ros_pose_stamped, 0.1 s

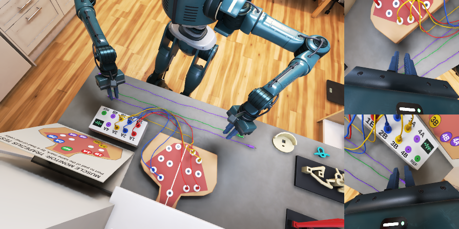R 554 -46 905, 30 16 -94, 91 -34 23, 16. L 415 472 952, 38 -1 -92, -59 -78 -24, 16. Base. Camera 747 370 1632, -36 -18 -92, -58 81 6
right_pose: {position: {x: 0.5542, y: -0.0462, z: 0.9051}, orientation: {x: 0.802, y: 0.572, z: 0.173, w: 0.022}}
right_gripper: {position: 0.0156}
left_pose: {position: {x: 0.4147, y: 0.4722, z: 0.9520}, orientation: {x: -0.924, y: 0.330, z: -0.185, w: 0.062}}
left_gripper: {position: 0.0157}
base: {forward: 0.0000, left: 0.0000, turn_left: 0.000}

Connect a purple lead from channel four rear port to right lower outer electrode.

right_pose: {position: {x: 0.5480, y: -0.0565, z: 0.9041}, orientation: {x: 0.786, y: 0.603, z: 0.121, w: 0.062}}
left_pose: {position: {x: 0.4013, y: 0.4903, z: 0.9499}, orientation: {x: -0.918, y: 0.366, z: -0.118, w: 0.093}}
base: {forward: -0.0001, left: 0.0000, turn_left: 0.000}
